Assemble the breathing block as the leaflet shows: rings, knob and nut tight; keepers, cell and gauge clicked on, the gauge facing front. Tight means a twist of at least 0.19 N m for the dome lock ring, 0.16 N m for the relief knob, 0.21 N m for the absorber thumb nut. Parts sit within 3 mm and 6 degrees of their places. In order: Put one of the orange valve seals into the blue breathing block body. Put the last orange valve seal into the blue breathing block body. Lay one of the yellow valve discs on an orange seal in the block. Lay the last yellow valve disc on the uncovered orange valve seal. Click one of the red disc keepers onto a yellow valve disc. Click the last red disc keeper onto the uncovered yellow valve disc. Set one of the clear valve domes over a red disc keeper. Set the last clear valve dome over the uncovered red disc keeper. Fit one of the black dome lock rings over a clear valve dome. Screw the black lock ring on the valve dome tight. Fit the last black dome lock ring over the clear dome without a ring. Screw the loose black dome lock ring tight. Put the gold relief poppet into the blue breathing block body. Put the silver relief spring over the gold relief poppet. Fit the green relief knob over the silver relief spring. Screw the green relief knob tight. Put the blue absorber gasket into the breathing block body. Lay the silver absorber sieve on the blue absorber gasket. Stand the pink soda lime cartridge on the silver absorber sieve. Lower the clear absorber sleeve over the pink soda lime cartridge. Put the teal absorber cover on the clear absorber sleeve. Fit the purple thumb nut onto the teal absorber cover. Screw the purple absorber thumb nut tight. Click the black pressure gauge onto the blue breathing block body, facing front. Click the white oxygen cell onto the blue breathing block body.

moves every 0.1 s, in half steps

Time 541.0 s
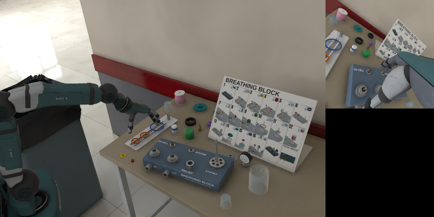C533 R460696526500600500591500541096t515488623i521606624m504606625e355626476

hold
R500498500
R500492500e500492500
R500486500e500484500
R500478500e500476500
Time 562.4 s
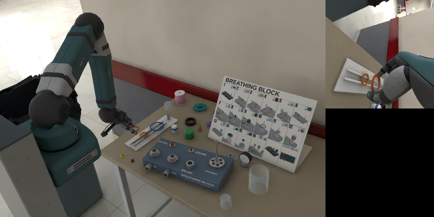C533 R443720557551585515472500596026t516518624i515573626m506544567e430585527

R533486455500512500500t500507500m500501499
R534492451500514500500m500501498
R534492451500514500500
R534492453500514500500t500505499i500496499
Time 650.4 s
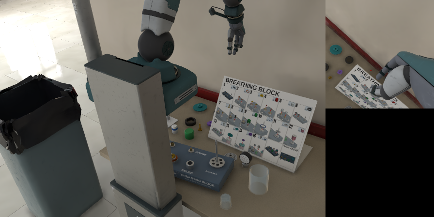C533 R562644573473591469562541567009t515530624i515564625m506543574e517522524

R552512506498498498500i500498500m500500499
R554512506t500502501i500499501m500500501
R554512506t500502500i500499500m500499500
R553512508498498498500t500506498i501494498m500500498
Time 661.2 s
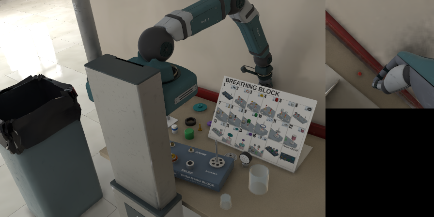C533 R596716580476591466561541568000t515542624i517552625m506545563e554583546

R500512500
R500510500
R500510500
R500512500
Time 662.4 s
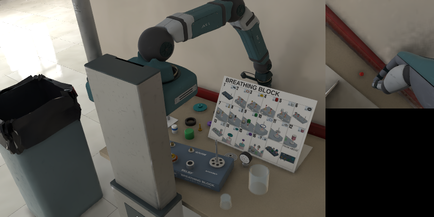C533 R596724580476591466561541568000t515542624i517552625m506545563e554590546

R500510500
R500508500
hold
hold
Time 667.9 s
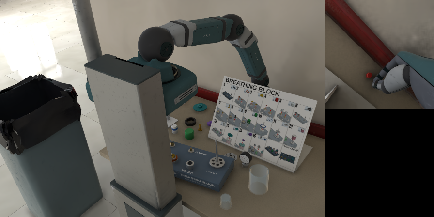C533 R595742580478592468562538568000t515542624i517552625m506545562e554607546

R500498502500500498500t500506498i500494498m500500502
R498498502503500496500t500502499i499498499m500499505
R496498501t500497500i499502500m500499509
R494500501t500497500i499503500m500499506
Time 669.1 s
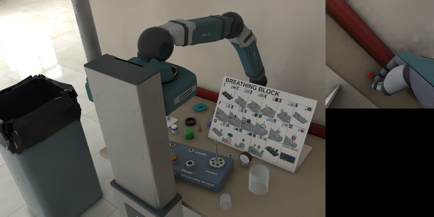C533 R594741580480593470563536569000t515539624i516556625m506543576e554606546

R504502503m500501499
R504500501498498502500i500495500m500501498
R502500500t500501500i500498499
Rt501503499i501495498m500500498
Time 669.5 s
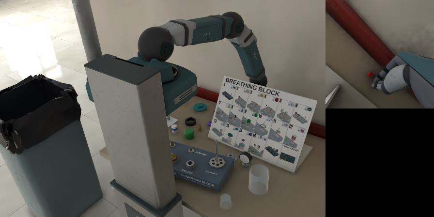C533 R594741580481593469562536569000t515540624i516552626m506543574e554606546

Rt501504499m500500497
Rm500500497
Rm500500497
hold
Rm500501498
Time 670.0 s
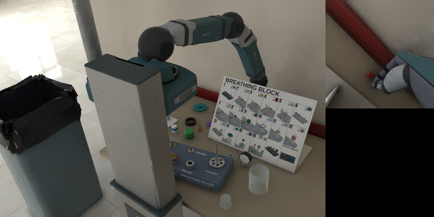C533 R594741580480593469562536569000t515541624i517552625m506543570e554606546

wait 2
Rt501507498i501493498m500500499
R500502502t501508497i502491497m500500497
R498502502t501508497
R497500504t501508497i501491497m500500497
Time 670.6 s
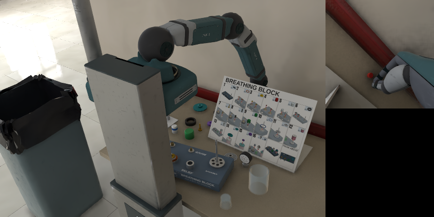C533 R594741581480593469562537569000t515541624i517552625m506544567e554606547

R495500503m500500497
R495500505m500501498
R493500507m500501498
R493500507500502500500
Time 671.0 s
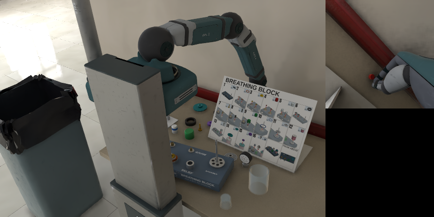C533 R593741582480593469562536569000t515541624i517551625m506545563e553606547

R493502505
R493500505500500500500
R491500507
R491500509500500500500
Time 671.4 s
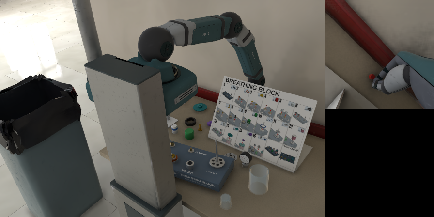C533 R592742583480593470562536569000t515541624i517551625m506545563e552606548

R493500509
R493500509
R493500507
R491500507500502500500
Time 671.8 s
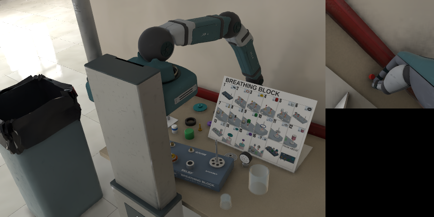C533 R590742584479593470562536569000t515541624i517551625m506545563e552606549

R493498505
R497498504500500500500
hold
hold
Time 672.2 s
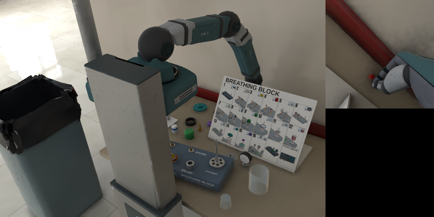C533 R589741585479593470562536569000t515541624i517551625m506545563e551606550

hold
R498500502
R495500503
R495500505
R495500507
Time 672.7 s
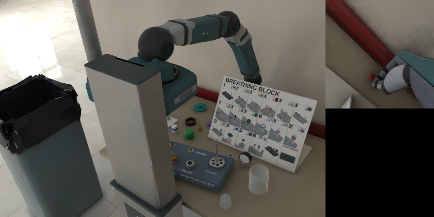C533 R588742586479593470562536569000t515541624i517551625m506545563e551606550

R493500507
R493500507
R493498507500502500500
R493500507
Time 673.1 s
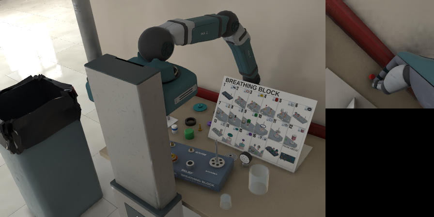C533 R587741588478593471562536569000t515541624i517551625m506545563e550606551

R493500507500500500500
R493500507
R493500509500500500500
R493500509
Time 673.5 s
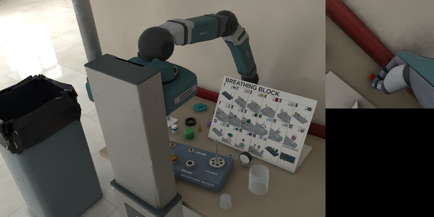C533 R585742589478593471562536569000t515541624i517551625m506545563e549606552

R493500507
R493500507
R493500505500502500500
hold
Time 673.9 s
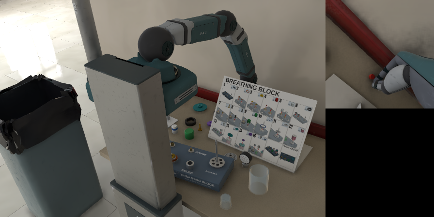C533 R584742590477593471562536569000t515541624i517551625m506545563e548606553

R500500500500500500500
R500500500
hold
R498500502
R495500505
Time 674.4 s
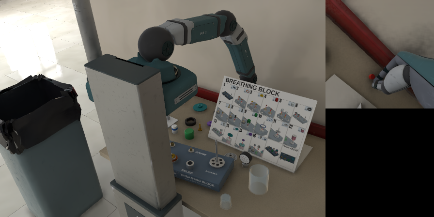C533 R583742591477593471562536569000t515541624i517551625m506545563e548606553

R493500507
R493498507
R493498509
R493500509500500500500
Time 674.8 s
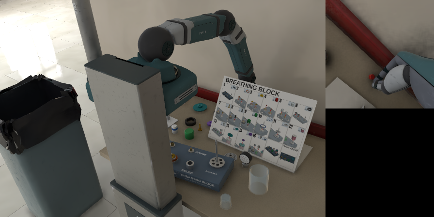C533 R582741592477593472562536569000t515541624i517551625m506545563e547605554

R491502509
R491500509500502500500
R491500507
R493500507500500500500
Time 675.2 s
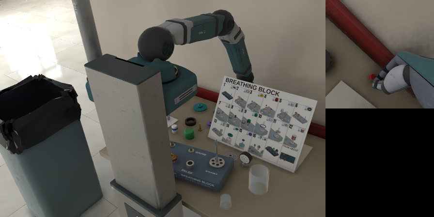C533 R580742594477593472562536569000t515541624i517551625m506545563e546605555

R491500509500500500500
R491500509
R491500509
R491500507500500500500
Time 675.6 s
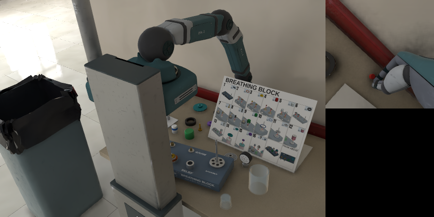C533 R578742596476593472562536569000t515541624i517551625m506545563e545606556

R491500507
R493500507500502500500
R493500507
R495500503500500500500
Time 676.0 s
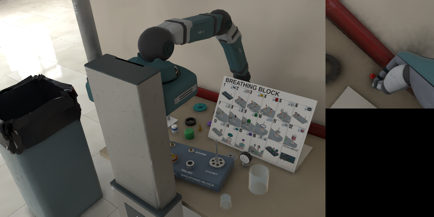C533 R576742597476593473562536569000t515541624i517551625m506545563e544606557

hold
hold
R498498502500496500500
R495498505498488498500
R493500509496480497500
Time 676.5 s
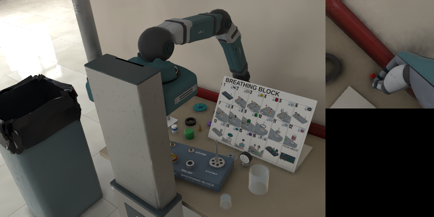C533 R576741597478593472560536572000t515541624i517551625m506545563e544605557

R490500511497478495500
R490500511497478495500
R490500511497478495500
R489500508497478495500
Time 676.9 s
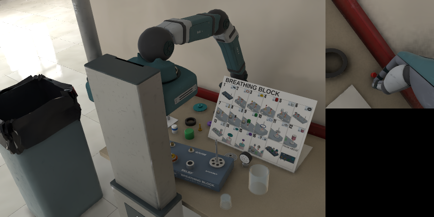C533 R574742599486593466548536580000t515541624i517551625m506545563e542606559

R488500510497478495500
R490500511499480496500
R491500509498488498500
R491500509
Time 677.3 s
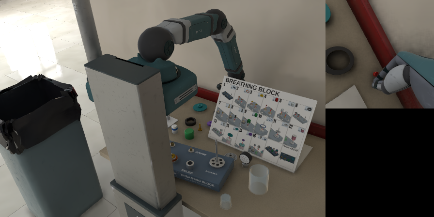C533 R572742601493593463538536585000t515541624i517551625m506545563e540606560

R491500509
R493500509
hold
R498500502500500500500
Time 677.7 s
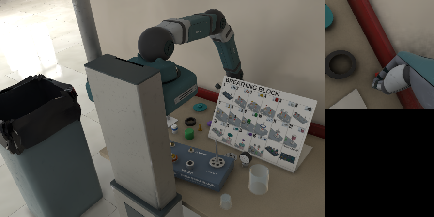C533 R571742603493593463538537585000t515541624i517551625m506545563e539606561

hold
hold
R500498500
R500494498500504500500
R501492496500506502500
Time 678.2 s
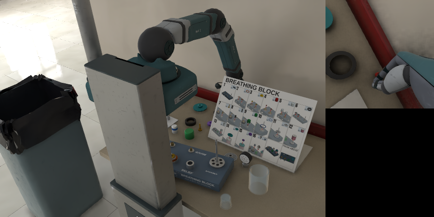C533 R570741602492593464539537584000t515541624i517551625m506545563e539605561

R501490494500506502500
R499490494500506502500
R499488496502508502500
R501488496502508502500
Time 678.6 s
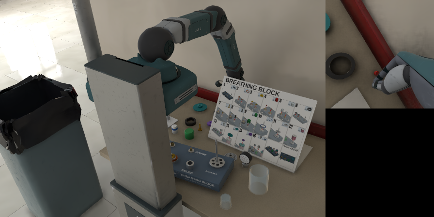C533 R570739602489593465543537583000t515541624i517551625m506545563e540603561

R501490494501514504500t501506498i501494497m500499502
R501492492501524508500t500501499i500499499m500499507
R501492492501530508500t500492500i499510500m500499507
R501490492501530508500t500496500i499506500
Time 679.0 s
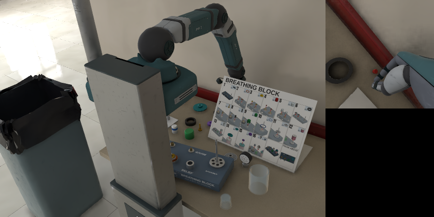C533 R570737600478592468555539574000t515538624i516555625m506544569e541600560

R499490492501530508500t500488501i498513500m500500502
R499490494501530508500t500495501i499505501m500500502
R499492496501530508500t500488500i499512500m500500502
R499492496501530508500t500497500i500503500m500500502
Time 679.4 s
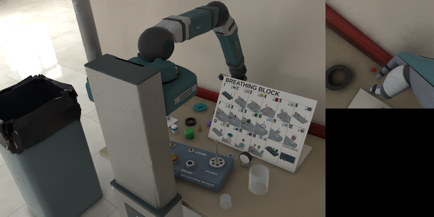C533 R569735599467591474566542562009t515530625i515564626m506544571e542598560

R499490496501528506500t500489500i500511500m500500502
R497490495501528506500t500498500i500502500m500500502
R496492497501530506500t500487500i500513500
R494496499501530506500t500498500i500501500
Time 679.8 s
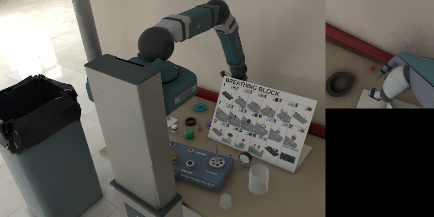C533 R568733599457589484577545545024t515520625i515574626m506544574e543596559

R492498499501530506500t500487500i500512500
R492498501501530506500t501498500i500501500
R493496503501530506500t501487500i500513500
R493496505501530504500t500493500i500503500
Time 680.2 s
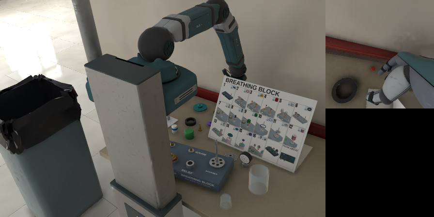C533 R566732600451587495583549527037t515511625i515583626m506544574e542595559

R493496505501528504500t500488500i500512500
R493498507501526504500t500485500i500515500
R493498507501524504500t500491500i500510500
R493498507501522504500t500486498i500514497
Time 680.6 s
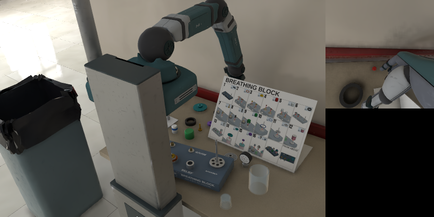C533 R565732602448585506585551512058t515497625i515596626m506544574e542594560

R495496507501522504500
R497498504502516502500
R498498502
hold
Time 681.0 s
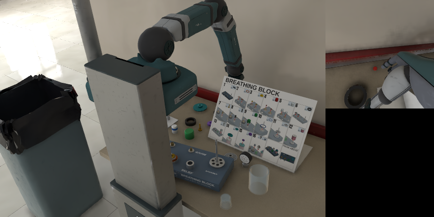C533 R564731603448584512585552504071t515488623i515606623m506544574e541594560

R500500500
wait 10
R500502502
R499506504
R499508506
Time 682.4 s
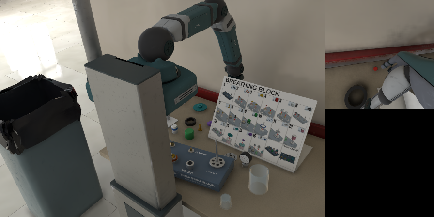C533 R564732603448584512585552504072t515488623i515606623m506544574e541595561

R499510504
R497510504
R495510503
R496510501
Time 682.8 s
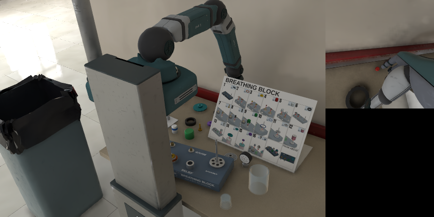C533 R564734604448584512585552504072t515488623i515606623m506544574e540597561

R496508501
R495504503
R493502505
R491502505
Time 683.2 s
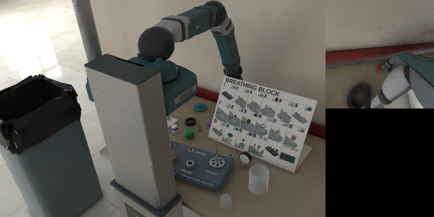C533 R562735605448584512585552505072t515488623i515606623m506544574e540598561

R491502505500498500500
R491500505
R493500505500498500500
R493500505500498500500
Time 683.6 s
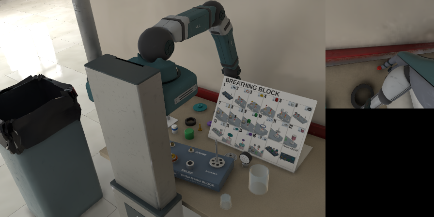C533 R561735605447584511585552506072t515488623i515606623m506544574e539598562

R491500505500498500500
R491498505500498500500
R491498505500496500500
R491500505
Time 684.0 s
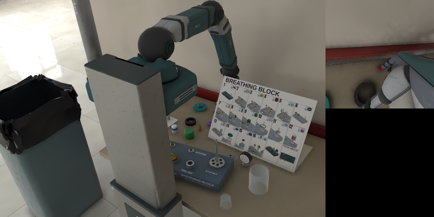C533 R559735607447584510585552507072t515488623i515606623m506544574e538598563

hold
R498500502
hold
hold
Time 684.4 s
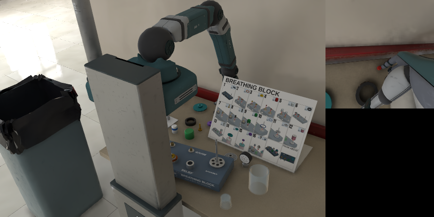C533 R558735607447584510585552508072t515488623i515606623m506544574e537598563

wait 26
R498500502500498500500
R493500503500496500500
R489500504500496500500
R489500504500496500500
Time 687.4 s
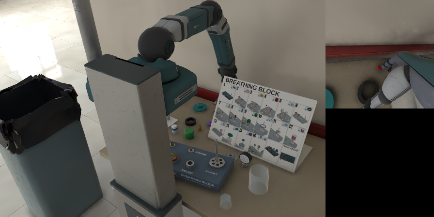C533 R556735608447584508585552510072t515488623i515606623m506544574e536598564

R491500505500496500500
R491500505500496498500
R491500507500496498500
R491500507500496500500
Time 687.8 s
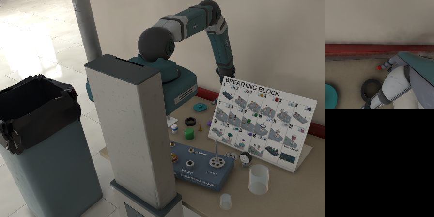C533 R555735609447585507585552513072t515488623i515606623m506544574e535598565

R491500505500496500500
R491500505500496500500
R493500505500496498500
R491500505500496498500
